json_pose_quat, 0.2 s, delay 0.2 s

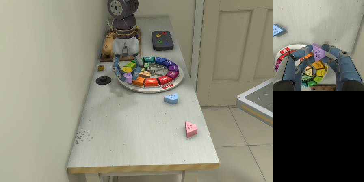R 743 255 85, 0 0 -100, 53 85 0, 22, tips 18 -21 146, 18 17 146, -18 15 145, -18 -18 146. Base. Camera 14 685 550, 71 -45 -54, -56 -83 -5
{"arm": {"position": [0.743, 0.255, 0.085], "rotation": [0.001, -0.278, -0.961, -0.002], "gripper": 0.022, "thumb": [0.018, -0.021, 0.146], "index": [0.018, 0.017, 0.146], "middle": [-0.018, 0.015, 0.145], "ring": [-0.018, -0.018, 0.146]}, "base": [0.000, 0.000, 0.000]}

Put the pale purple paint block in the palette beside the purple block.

{"arm": {"position": [0.761, 0.161, 0.084], "rotation": [-0.001, -0.302, -0.953, 0.002], "gripper": 0.007, "thumb": [0.018, -0.020, 0.145], "index": [0.018, 0.011, 0.144], "middle": [-0.018, 0.009, 0.143], "ring": [-0.018, -0.008, 0.143]}}
